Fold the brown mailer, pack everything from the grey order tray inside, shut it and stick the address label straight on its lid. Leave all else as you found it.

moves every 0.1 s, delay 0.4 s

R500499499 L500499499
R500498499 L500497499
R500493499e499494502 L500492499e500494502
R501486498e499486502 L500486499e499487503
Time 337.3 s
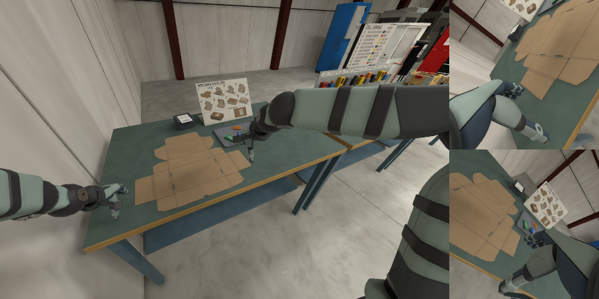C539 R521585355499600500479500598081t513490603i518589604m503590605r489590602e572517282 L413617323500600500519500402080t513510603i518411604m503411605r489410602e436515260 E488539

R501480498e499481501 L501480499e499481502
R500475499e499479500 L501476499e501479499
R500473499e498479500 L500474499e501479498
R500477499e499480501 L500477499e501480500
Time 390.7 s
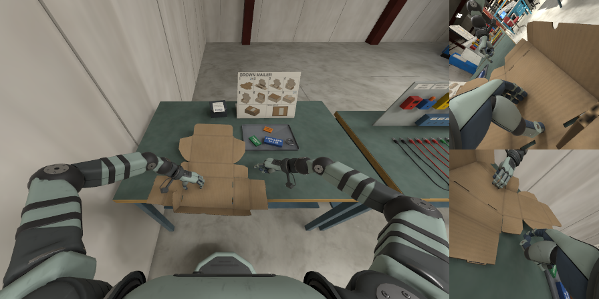C550 R552664352480597513419476554000t528566579i524592602m504534554r492532550e613594278 L466669334502600496401501489057t513498604i518428605m504427604r490425602e401582294 E500550

R484489493500496500500
R491481486500493500500i502502499
R488478483500491500500i503506498
R482478484499492499500
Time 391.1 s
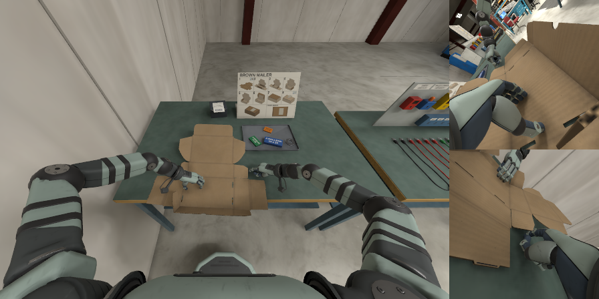C550 R545674354479597514419474553000t528566579i524592602m504534554r492532550e607602281 L466670334502600496401501489057t513497604i518428605m504427604r490425602e401582294 E500550

R477481487498495498500i504506498e500495503
R475483490498500496500i504504499
R475486492497506494500i504503499
R475489494496511493500
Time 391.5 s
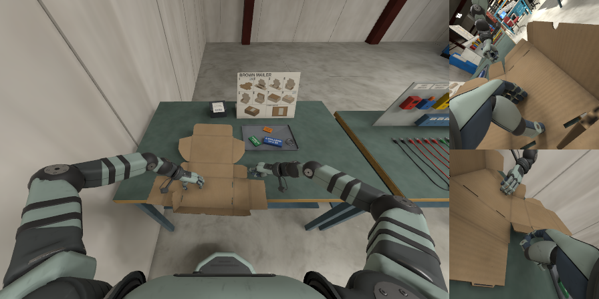C550 R541666349477597513415474545000t528566579i521589603m504534554r492532550e609599280 L465670334502600496401501488057t513498604i518428605m504428604r490425602e401582294 E500550

R475494494496514494500
R478497496496515494500
R479500497496515494500i500501499
R480502499496515495500e479506516
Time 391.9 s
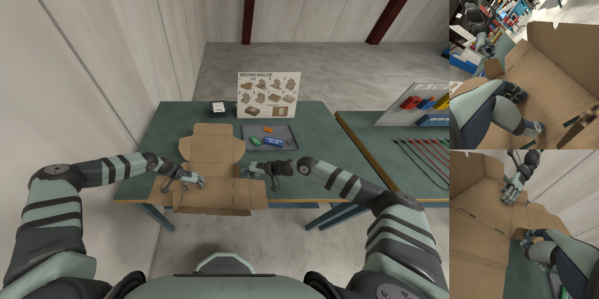C550 R531659344484598509415482550000t528566579i526594602m504534554r492532550e609596282 L466669334502600496401501489058t513498604i518427605m504427604r490425602e401582294 E500550

R480504501495516495500i499500500e474507518
R480508502495515495500i499500500
R480514504497514497500i498500500
R483517505499512499500i498500500
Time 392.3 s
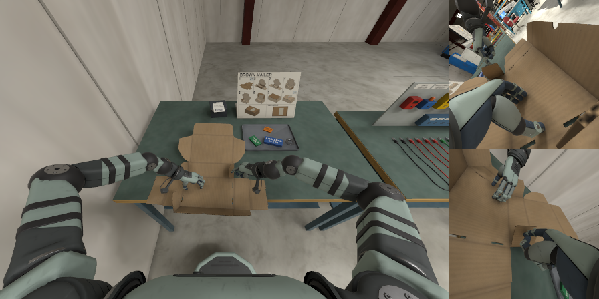C550 R522658342494600505428492569000t528566579i526594601m504534554r492532550e603596289 L466669334502600496401501489058t513497604i518427605m504427604r490425602e401582294 E500550

R491511503500506499500i499500500
R499500500501500500500i499499501
R505489498503493502500
R509482496505489504500
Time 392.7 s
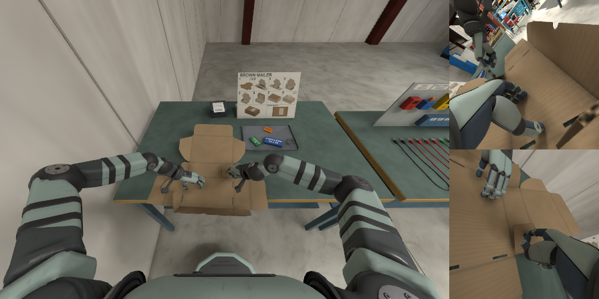C550 R514663343500600500445500583000t528566579i525594601m504534554r492532550e591600296 L466670334502600496401501489058t513497604i518427605m504427604r490425602e402582294 E500550

R511480495506488505500e526494485
R512480495506488506500e527497481
R512481496507489507500i501500500e527495480
R513484490507491507500e527494477
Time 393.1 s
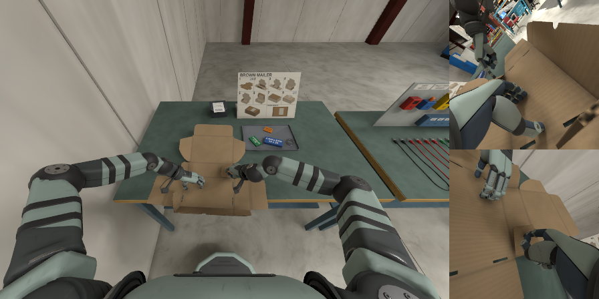C550 R514661343498600503442496581000t528566579i524592602m504534554r492532550e591600296 L466670334502600496401501489058t513497604i518427605m504427604r490425602e402582294 E500550

R515489471504493505500e528495472
R518494456501494502500e530494467
R523499453500495501500
R528503457501496501500
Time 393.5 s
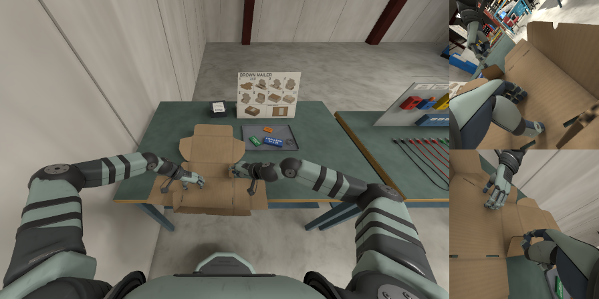C550 R519652341488598513430482569000t528566579i524592602m504534554r492532550e602597288 L466669334502600496401501489058t513497604i518427605m504427604r490425602e401582294 E500550

R535508462501497501500
R538512465500498502500
R534515464
R527518461
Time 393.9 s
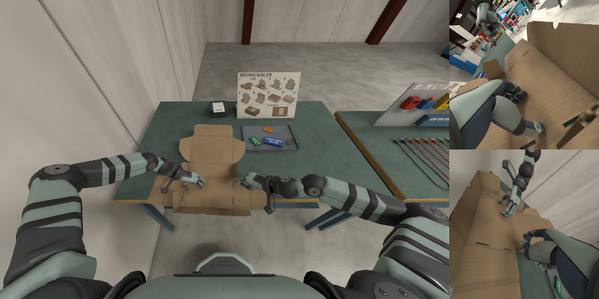C550 R528650323483597515425478562000t528566579i524592602m504534554r492532550e615595274 L466670334502600496401501489058t513497604i518427605m504427604r490425602e401582294 E500550

R519521457500500501500
R510524458
R499531470
R489531485
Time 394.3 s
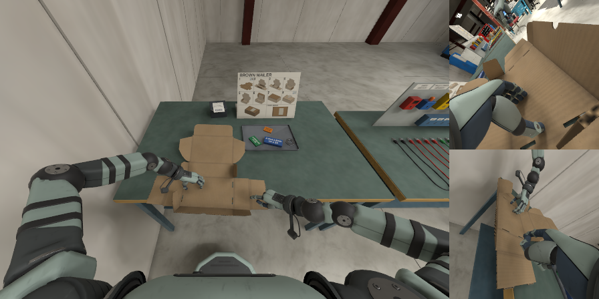C550 R543656306481597515424476560000t528566579i524592602m504534554r492532550e625587253 L466670334502600496401501489058t513498604i518427605m504427604r490425602e401582294 E500550

R479520496500500500500
R476506504
R486493513e497508507
R496486521500498500500
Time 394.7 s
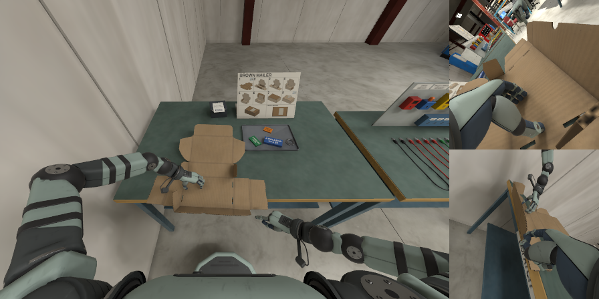C550 R546668292480597516424475560000t528566579i524592602m504534554r492532550e627586245 L466670335502600496401501488058t513497604i517427605m504427604r490425602e401583295 E500550

R499486526500493500500
R496487529500490500500i500501499
R490488527500489500500
R485489525500488500500
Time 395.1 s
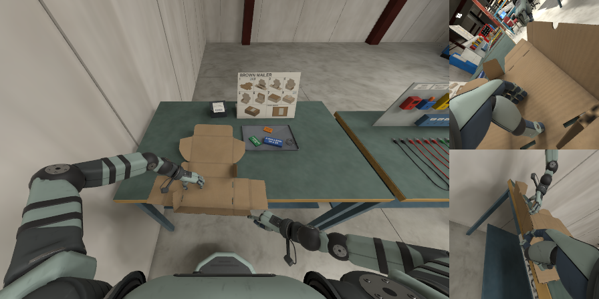C550 R539669294480597516424475560000t528566579i524592602m504534554r492532550e625594250 L466670334502600496401501489058t513498604i518427605m504427604r490425602e402582294 E500550

R481491523500488500500
R477493520500488500500
R474497515500487500500i499502499
R472501509500487500500
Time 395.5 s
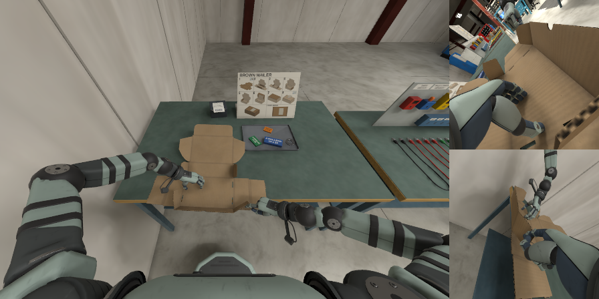C550 R536663306478597513416474548000t528566579i524591602m504534554r492532550e624592256 L466670334502600496401501489058t513498604i518427605m504427604r490425602e401582294 E500550

R471505504500486500500e479513527
R472510499499486499500e480514523
R475514492499490500500i501501500
R481514489500495500500
